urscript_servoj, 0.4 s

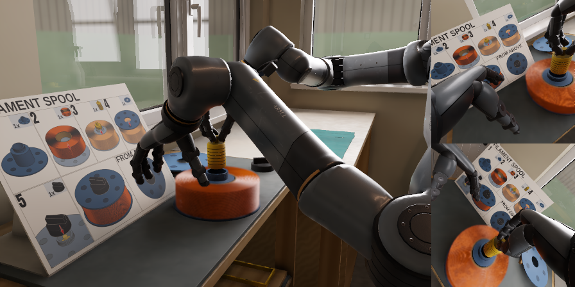R joints 72 40 -64 116 46 -82 69, 549 64 171, 5 2 -100, 94 34 5, 4, tips 17 36 123, 24 54 124, 6 59 124, -13 52 120. L joints 16 54 -5 122 62 -77 33, 556 242 133, -5 -31 -95, -98 17 0, 96, tips 17 13 122, 29 -104 124, 6 -107 125, -18 -107 121. Torso joints 572. Camera 212 872 361, 38 -90 -23, -92 -39 -1
servoj([1.2640, 0.6961, -1.1162, 2.0224, 0.8113, -1.4225, 1.2010]) # right
rq_move(244) # right
set_thumb([0.017, 0.036, 0.123]) # right
set_index([0.024, 0.054, 0.124]) # right
set_middle([0.006, 0.059, 0.124]) # right
set_ring([-0.013, 0.052, 0.120]) # right
servoj([0.2831, 0.9401, -0.0835, 2.1323, 1.0850, -1.3501, 0.5752]) # left
rq_move(0) # left
set_thumb([0.017, 0.013, 0.122]) # left
set_index([0.029, -0.104, 0.124]) # left
set_middle([0.006, -0.107, 0.125]) # left
set_ring([-0.018, -0.107, 0.121]) # left
set_torso([0.572])

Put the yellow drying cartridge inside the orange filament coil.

servoj([1.2675, 0.6859, -1.1362, 2.0263, 0.7790, -1.4314, 1.2112]) # right
rq_move(255) # right
set_thumb([0.018, 0.046, 0.120]) # right
set_index([0.024, 0.049, 0.123]) # right
set_middle([0.006, 0.054, 0.122]) # right
rq_move(1) # left
set_index([0.029, -0.106, 0.123]) # left
